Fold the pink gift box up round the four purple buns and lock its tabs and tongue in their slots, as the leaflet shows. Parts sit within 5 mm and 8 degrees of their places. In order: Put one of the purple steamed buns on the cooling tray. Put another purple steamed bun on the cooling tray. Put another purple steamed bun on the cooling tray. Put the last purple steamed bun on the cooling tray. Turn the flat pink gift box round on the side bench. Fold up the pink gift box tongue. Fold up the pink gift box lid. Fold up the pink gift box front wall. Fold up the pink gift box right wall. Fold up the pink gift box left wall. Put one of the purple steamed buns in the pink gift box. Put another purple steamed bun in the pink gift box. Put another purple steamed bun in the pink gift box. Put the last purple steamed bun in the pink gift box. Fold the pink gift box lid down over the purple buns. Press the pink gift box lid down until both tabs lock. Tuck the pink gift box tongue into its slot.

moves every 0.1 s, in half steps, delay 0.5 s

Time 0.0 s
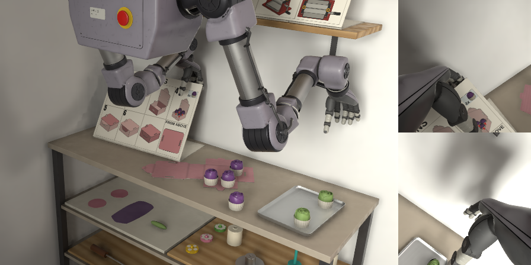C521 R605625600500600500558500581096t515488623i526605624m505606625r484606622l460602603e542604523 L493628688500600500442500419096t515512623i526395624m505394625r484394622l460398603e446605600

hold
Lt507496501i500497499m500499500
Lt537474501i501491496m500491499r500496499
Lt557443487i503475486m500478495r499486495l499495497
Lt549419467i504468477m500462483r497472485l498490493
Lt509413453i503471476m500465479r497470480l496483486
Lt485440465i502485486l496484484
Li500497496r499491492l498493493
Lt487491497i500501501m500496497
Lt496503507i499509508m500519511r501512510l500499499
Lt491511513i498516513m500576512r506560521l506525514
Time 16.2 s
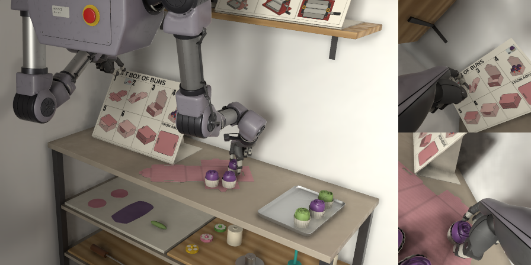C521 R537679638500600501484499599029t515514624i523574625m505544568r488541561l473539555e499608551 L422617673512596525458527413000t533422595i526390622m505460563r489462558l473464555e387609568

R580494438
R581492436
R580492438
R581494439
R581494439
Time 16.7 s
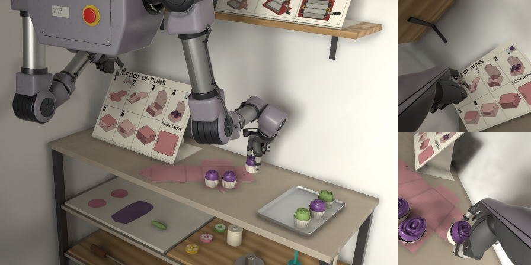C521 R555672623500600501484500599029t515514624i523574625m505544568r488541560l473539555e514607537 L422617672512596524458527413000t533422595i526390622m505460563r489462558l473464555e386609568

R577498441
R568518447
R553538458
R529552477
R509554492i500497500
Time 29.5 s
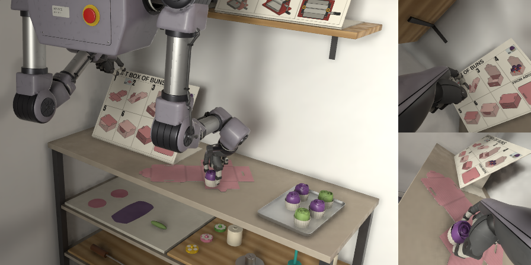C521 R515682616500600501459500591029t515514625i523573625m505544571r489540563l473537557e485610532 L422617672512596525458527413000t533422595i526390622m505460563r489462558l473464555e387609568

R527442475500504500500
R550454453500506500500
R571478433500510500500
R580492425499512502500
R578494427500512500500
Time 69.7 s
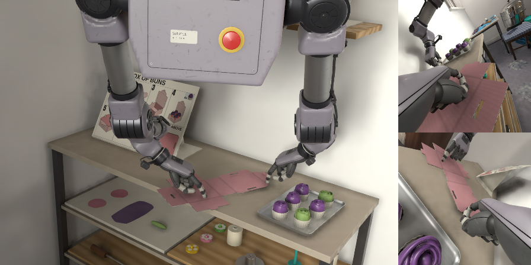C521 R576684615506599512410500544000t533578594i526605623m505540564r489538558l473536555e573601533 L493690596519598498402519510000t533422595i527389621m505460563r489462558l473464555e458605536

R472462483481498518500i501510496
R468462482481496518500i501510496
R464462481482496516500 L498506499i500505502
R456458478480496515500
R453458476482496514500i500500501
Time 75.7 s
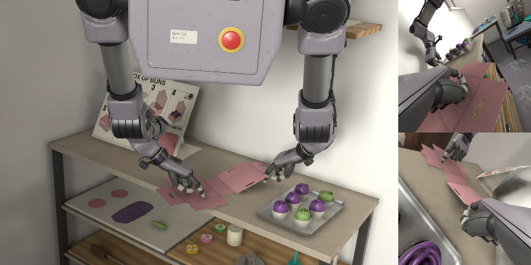C521 R574684615504599511410499544000t533578594i526609622m505540564r489538558l473536555e573601534 L492690597519598498402519510000t533422595i527388621m505460563r489462558l473464555e458605536

R482460491482498516500 Li499506502
R476460486482498514500
R470458484482498516500 Li499506502
R464460481482498516500 Li499507502
R459462481483498515500
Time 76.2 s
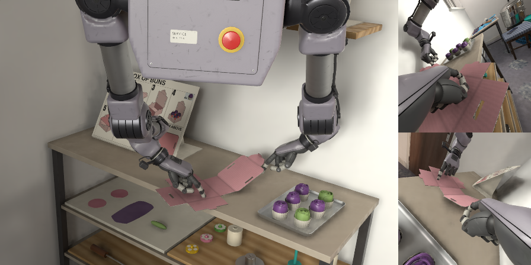C521 R572676614491599495410493544000t533578594i526610622m505540564r489538558l473536555e576598539 L492690597519598498402519510000t533422595i527388621m505460563r489462558l473464555e458605536

R452462477484498513500
R449464475487498513500
R445468472490498510500 Li499507502
R444476471491498508500i500501499
R441480468492498507500 Li499507503
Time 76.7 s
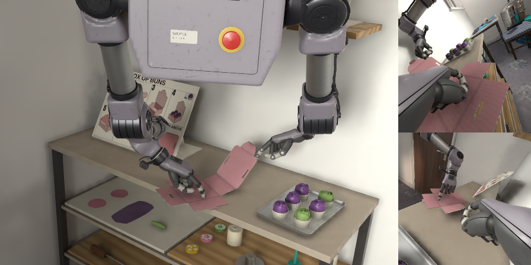C521 R564665609477595479411488543000t533578594i526610622m505540564r489538558l473536555e576597539 L493690597519598498402519510000t533422595i527389621m505460563r489462558l473464555e458605536

R439482467 Li499508503
R440486466
R442492464 Li499508503
R452496470501500498500
R462498477502500497500
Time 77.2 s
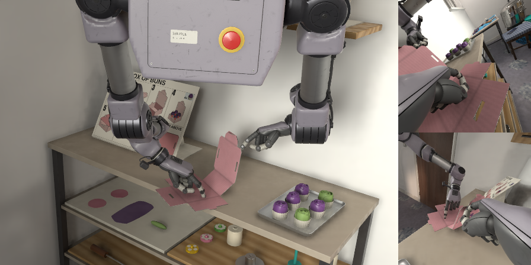C521 R549656602469590470411484543000t533578594i526610621m505540564r489538558l473536555e570602533 L493690597519598498402519510000t533422595i527390621m505460563r489462558l473464555e458605536

R477500487i500499500
R500500497504500498500
R538500513512502492500i500499501
R572500521519502482500i500500501 L497504498
R585502519523502477500i500499501
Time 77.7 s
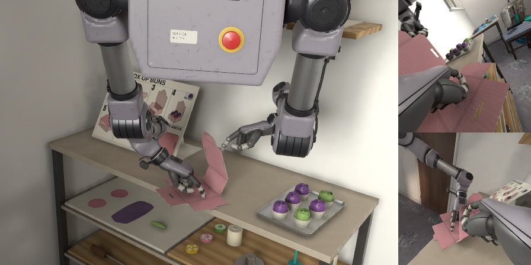C521 R533653593470590470411485543000t533578594i527611621m505540564r489538558l473536555e556607521 L493690597519598498402519510000t533422595i526389621m505460563r489462558l473464555e458605536

R586508507526504477500i500499500 L497502498
R584512485523504480500i500501500 L497492498
R579512468518502484500 L498484499
R548508474510500490500i500501500 L500488497i500505501
R517502491505500497500 Li500497499
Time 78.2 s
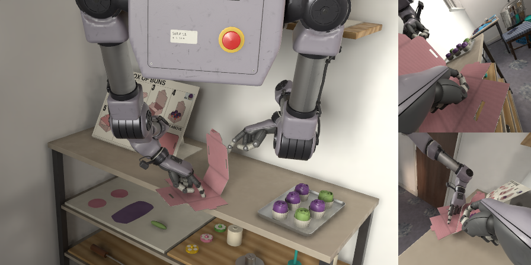C521 R543653596478595480411488543000t533578594i526610622m505540564r489538558l473536555e559607520 L493690597519598498402519510000t533422595i526390621m505460563r489462558l473464555e458605536

L499498502i501493498
hold
hold
Li500499499
R482512501502500501500 L500490500
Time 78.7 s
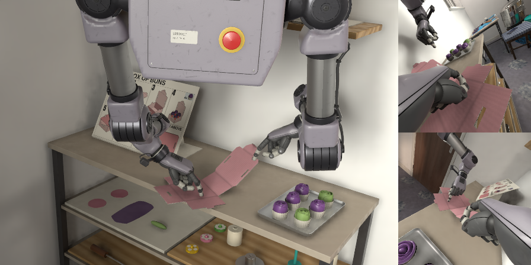C521 R562655592491600497410494544000t533578594i526610622m505540564r489538558l473536555e572609508 L492688596517598499402518510000t533422595i526397624m505460563r489462558l473464555e458606533

R449532500506500502500 L500472500
R426546500508502503500 L497470500
R418550501509502505500
R419550502509502505500 L500498500
R421548504509502505500
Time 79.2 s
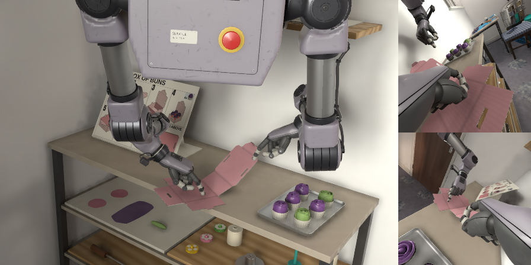C521 R561656592491600497410494544000t533578594i526610622m505540564r489538558l473536555e572608508 L492687596517598499402517510000t533422595i526391622m505460563r489462558l473464555e458606533

R438538502508500503500
R472516500504500501500
hold
hold
hold
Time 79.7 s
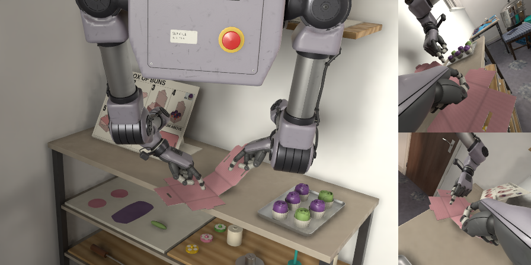C521 R539669593487599505411486544000t533578594i526610622m505540564r489538558l473536555e552609507 L492683596517598499402517509000t533422595i526390621m505460563r489462558l473464555e459606530

B500504497
B500516488
B500531477
B501545467
R494502501 B501554461
B501555460
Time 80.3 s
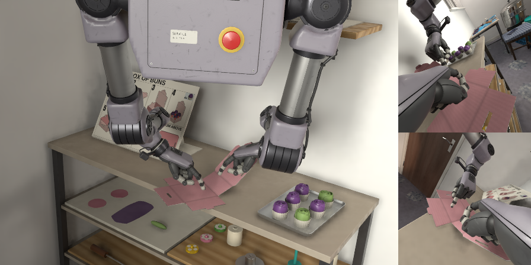C521 R535671593486599507411485544000t533578594i526610622m505540564r489538558l473536555e549609506 L492683596517598499402517510000t533422595i526390621m505460563r489462558l473464555e459606530

B501549464
B501539471
B500524482
hold
hold
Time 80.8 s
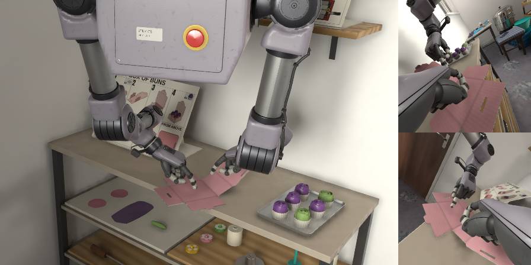C521 R525672592487599508417485553000t533578594i526610622m505540564r489538558l473536555e527609504 L482683600517599497404517520000t533422595i526390621m505460563r489462558l473464555e440606539

hold
hold
hold
hold
R490518528502490501500 L468502495500494503500
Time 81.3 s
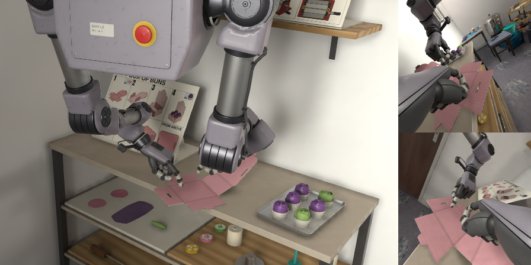C521 R517672592488599509421485559000t533578594i526610622m505540564r489538558l473536555e515609504 L475683603517599495405517527000t533422595i526390621m505460563r489462558l473464555e431606544

R478534559502480501500 L435504492501486506500
R471540572502476504500 L421504494501484506500
R474542566502476504500 L425504492502484504500
R487526538502486501500 L427504489501484506500
R496508512 L432502489501486506500
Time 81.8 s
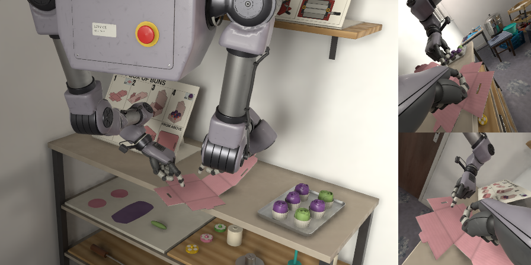C521 R518672592488599509420485558000t533578594i526610622m505540564r489538558l473536555e517609507 L476683602517598496405517527000t533422595i526390621m505460563r489462558l473464555e430607542

L458502492500492503500
R501500498
hold
hold
L498500499
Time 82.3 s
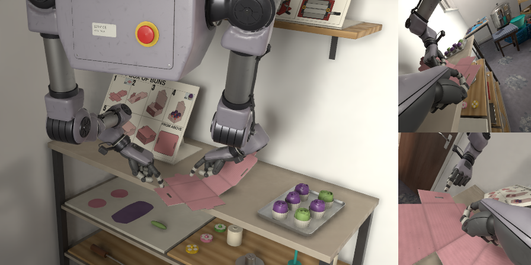C521 R512681607484598508412482543000t533578594i526610622m505540564r489538558l473536555e521603527 L457684601512599499402512513000t533422595i526390621m505460563r489462558l473464555e417609534

hold
R500502500 L500504500
R501520498 L499526502
R503540500 L499544504
R503544500 L500532503
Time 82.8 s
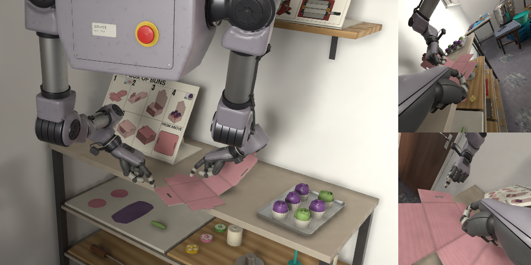C521 R512681607484598508412482543000t533578594i526610622m505540564r489538558l473536555e521603527 L452684600511599499401511510000t533422595i526390621m505460563r489462558l473464555e413610532

R500540500 L502510501502500501500
R498524499 L508500503
Ri500500499 L515502507
Ri500497501 L511500506
Ri500496501 L506496502
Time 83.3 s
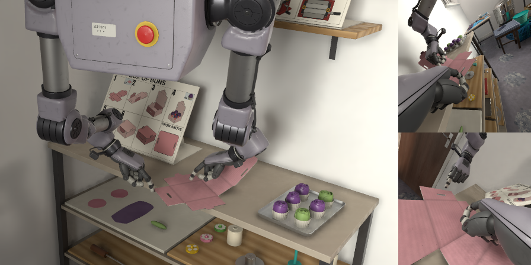C521 R513687607484598508412482543000t533578594i526610622m505540564r489538558l473536555e524601532 L451690600511599499401511510000t533422595i526390621m505460563r489462558l473464555e414609536

L506488502
R498506496498498496500i500496502 L506482502
L506478502505498497500i500496499
L510476503509496492500i501495499
Ri499494502 L513476506510496490500i501493498
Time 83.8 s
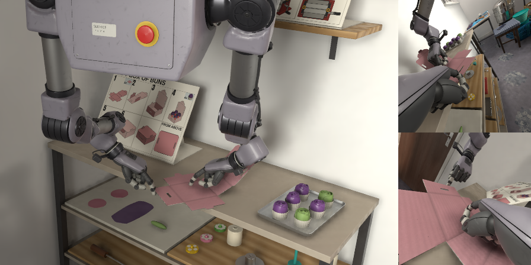C521 R513691607483598509412481543000t533578594i527613620m505540564r489538558l473536555e526599534 L453690601510599499401510510000t533422595i526393622m505460563r489462558l473464555e415609536

L518474509510498490500
Ri499494502 L524476511510498490500
L530478514509496492500i501493497
Ri499494503 L534484514507496495500i501493497
L536488516
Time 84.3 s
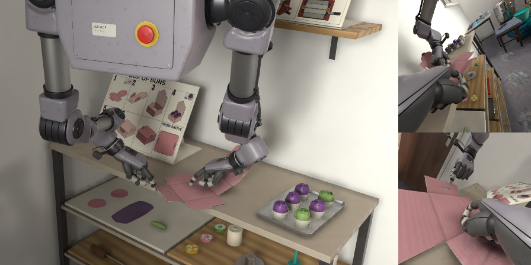C521 R513691607483598509412481543000t533578594i527613620m505540564r489538558l473536555e526599535 L454686601512599503401512510000t533422595i526395623m505460563r489462558l473464555e414610533

L539492518499500502500
L542496518495500503500
L542502518492502507500i500498499
L538508517492502507500
L523506510i500499500
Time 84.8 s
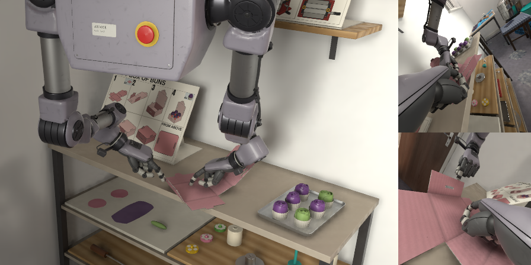C521 R513690607483598509412481543000t533578594i527612621m505540564r489538558l473536555e526599534 L461680605520597512402518510000t533422595i527388621m505460563r489462558l473464555e417610532

L504500501i500501500
R498506493i499492502 L482482491499500502500i500501500
L465466483
R498504493i499493502 L455464477498500503500i500501500
R499500494 L453468476496500502500i500501501
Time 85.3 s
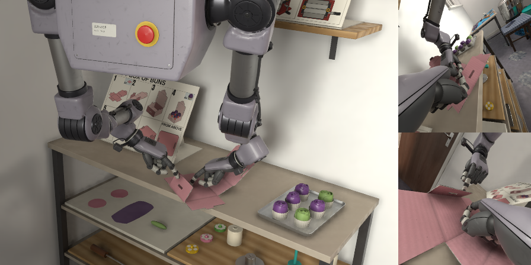C521 R513690607483598509412481543000t533578594i527612621m505540564r489538558l473536555e526599534 L472681610516599506402515510000t533422595i527387620m505460563r489462558l473464555e427608539

R501492496 L456464475495500503500
R500484497 L459462478493500505500i500501501
R501488498 L476476486
Ri500503499 Li500501500
Ri501505498 L500500500
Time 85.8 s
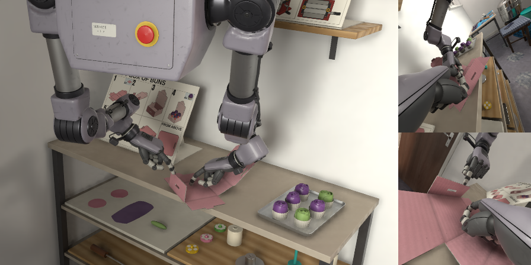C521 R512690607483598509412481543000t533578594i526610621m505540564r489538558l473536555e525600534 L466675607514599506401514510000t533422595i527388620m505460563r489462558l473464555e422609534

hold
R501496496500502500500i500503499 L504502501
R517482475498504499500 L534514509498500499500
R535470449498508499500 L565526518498500496500
R552478424498510496500 L579530522498500496500
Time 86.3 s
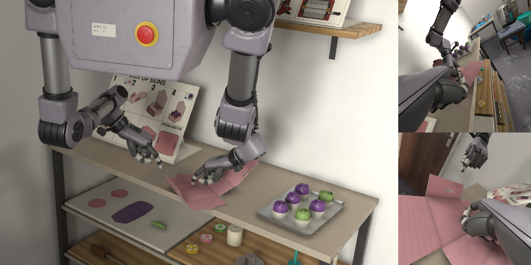C521 R513688607484598508411482543000t533578594i526605623m505540564r489538558l473536555e524601531 L457668603512599502401512510000t533422595i526390621m505460563r489462558l473464555e416610529

R558494413498510496500 L577530522498500499500
R559504406498512496500 L577530522498500499500
R560508408498512496500 L577530522498500496500
R560506405495512496500 L575530521498500496500
R558502411495512496500 L571528520
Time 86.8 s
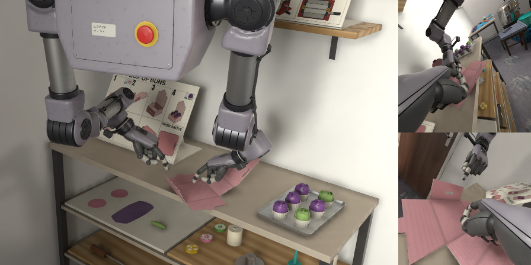C521 R518683600486599508413484547000t533578594i526610621m505540564r489538558l473536555e523607516 L467671605514599501401514509000t533422595i526390621m505460563r489462558l473464555e425609535

R537500443 L546518513
L515506504501500498500
R497502500
hold
hold
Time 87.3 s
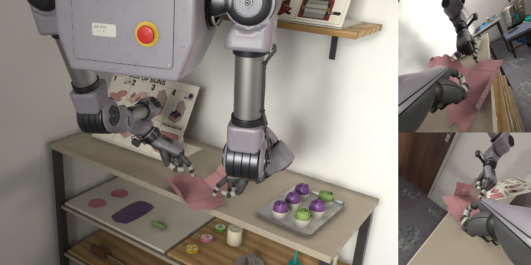C521 R534684574491599506418489557000t533578594i526610621m505540564r489538558l473536555e531610489 L488680611517599498402517509000t533422595i526390621m505460563r489462558l473464555e440603548

hold
R497522500 L499520502
R497540500500502500500 L499540502
R498530503 L499544502
R498510503 L498538499500502500500
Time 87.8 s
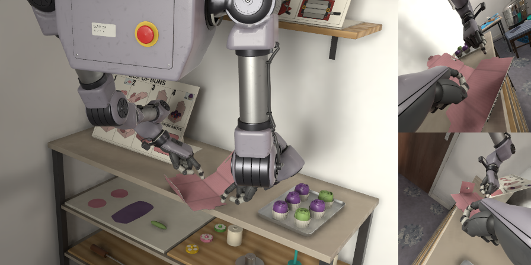C521 R537684570491599506419489558000t533578594i526610621m505540564r489538558l473536555e532610487 L492682612517598498402517509000t533422595i526390621m505460563r489462558l473464555e441603550

R494502508 L500522497
R489502514 L498508499
R491502511i500499501
R495502506 L500506497i500503502
R495500506 Li500503502
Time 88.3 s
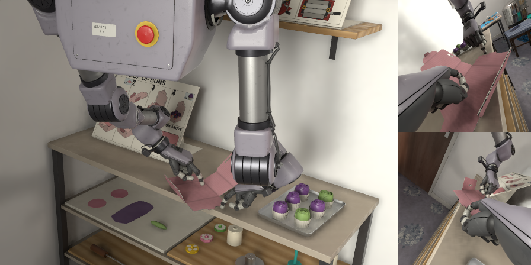C521 R537689570491599506420489559000t533578594i527611621m505540564r489538558l473536555e532610489 L492689612517598498402517510000t533422595i526390621m505460563r489462558l473464555e441600557

R496494505501502498500i500503499 Li500504502
R497486508507502498500
R495480509511504499500 Li500505501
R492476514513504500500
R489474520513502500500
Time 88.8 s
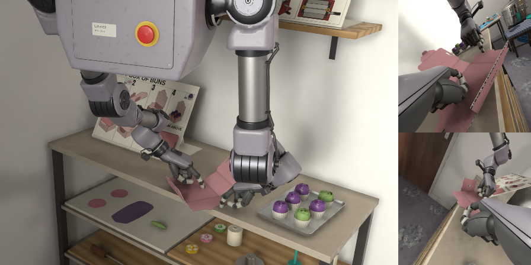C521 R535689571490599506419488558000t533578594i526607623m505540564r489538558l473536555e531610491 L492690612519598498402519510000t533422595i527388621m505460563r489462558l473464555e440599558

R487474526513504500500i501508497 Li500504502
R485476532513504500500 Li500505502
R481484536i501510496
R479490542i501511496 Li500504502
R476496547497502500500i501512495
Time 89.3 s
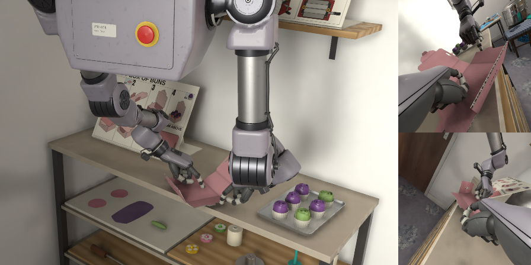C521 R534685573491599514420484558000t533578594i526603624m505540564r489538558l473536555e530610487 L492690613519598498402519510000t533422595i527389621m505460563r489462558l473464555e440599558

R477502545493502499500i501510496
R476514543490502497500i501507497
R474524533488500496500i500503499
R483520515
R496502502495500493500i500497502
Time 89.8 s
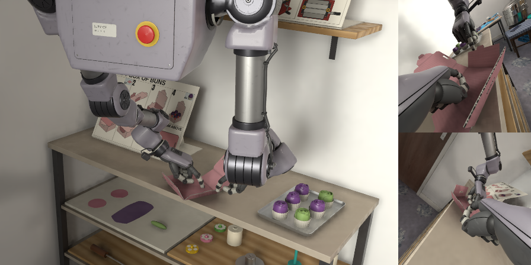C521 R531680582490597521420480557000t533578594i526609621m505540564r489538558l473536555e527610492 L492690613519598498402519510000t533422595i526390621m505460563r489462558l473464555e440599558

R508480483i500496502
R516464467497500498500i499495503 L501506493
R523462455496500499500i499494503
R523466452i499493503 L501502493
R523464452494500501500 L501494493
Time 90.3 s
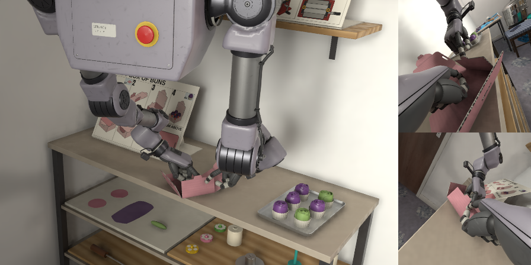C521 R526682591490598515420483558000t533578594i528621616m505540564r489538558l473536555e524610502 L492690613519598498402519510000t533422595i527389621m505460563r489462558l473464555e440599558

R521464458492500501500 L502484494
R514476476 L502486497i500503500
Li500499499
Li500497499
Li500497499
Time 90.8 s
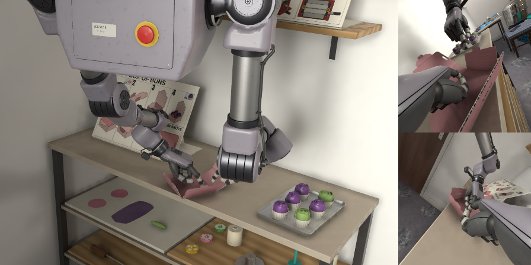C521 R530674582492599513420486558000t533578594i527612621m505540564r489538558l473536555e525610492 L492690613519598498402519510000t533422595i526390622m505460563r489462558l473464555e440599558

R496502502500496500500 L500496500i500498499
R473504512500486503500 L500480500
R450508524499474504500 L500466500i500499500
R438512530499468504500 L497474500
R441510530499472504500 L499490502
